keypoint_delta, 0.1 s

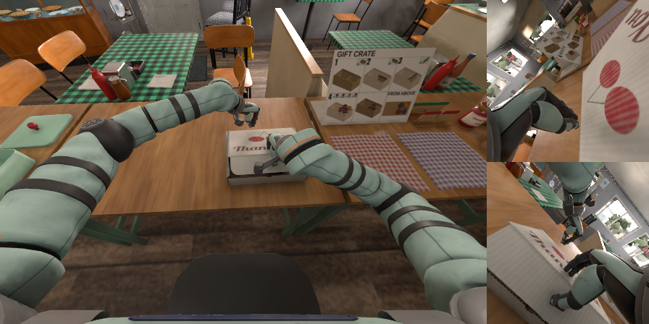R 86 393 298, -1 99 14, -7 -14 99, 46, tips 12 10 104, 17 68 105, 3 69 106. L 33 432 477, 8 99 7, -77 11 -63, 0, tips 13 -33 105, 18 -42 105, 4 -42 105. Base. Head 0 47. Camera 543, 0 82 57, 100 0 0

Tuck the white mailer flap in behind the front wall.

R500500500500500504500501496t500500500i500500500m501499500 L502512503499501499499501499t501489496i499507498m500503498 B500500500
